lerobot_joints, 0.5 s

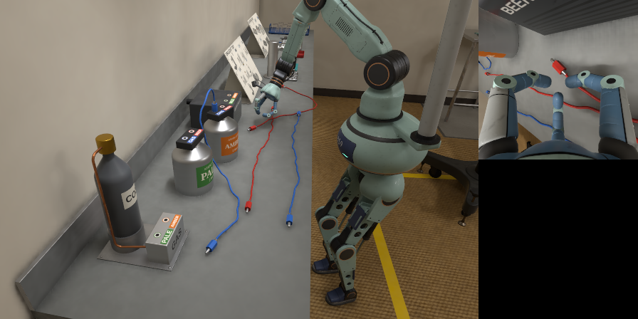R joints 56 46 110 69 49 28, 381 -295 884, 53 39 -75, -61 -44 -66, 25, tips 0 -20 133, 18 10 132, -18 10 132. Torso joints 316. Base. Camera 687 1077 1516, -13 -84 -53, -99 15 1
{"j1.pos": 56.2, "j2.pos": 46.4, "j3.pos": 109.9, "j4.pos": 68.7, "j5.pos": 49.3, "j6.pos": 28.4, "grip.pos": 17, "thumb_x.pos": 0.0, "thumb_y.pos": -20.4, "thumb_z.pos": 132.8, "index_x.pos": 17.6, "index_y.pos": 10.4, "index_z.pos": 132.3, "middle_x.pos": -17.7, "middle_y.pos": 10.0, "middle_z.pos": 132.3, "t1.pos": 315.9, "forward.pos": 0.0, "left.pos": 0.0, "turn_left.pos": 0.0}

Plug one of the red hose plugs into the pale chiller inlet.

{"j1.pos": 55.9, "j2.pos": 47.1, "j3.pos": 109.8, "j4.pos": 69.8, "j5.pos": 49.1, "j6.pos": 27.8, "grip.pos": 18, "thumb_x.pos": 0.0, "thumb_y.pos": -20.4, "thumb_z.pos": 132.9, "index_x.pos": 17.7, "index_y.pos": 10.6, "index_z.pos": 132.4, "middle_x.pos": -18.1, "middle_y.pos": 9.8, "middle_z.pos": 132.2, "t1.pos": 316.0, "forward.pos": 0.0, "left.pos": 0.0, "turn_left.pos": 0.0}
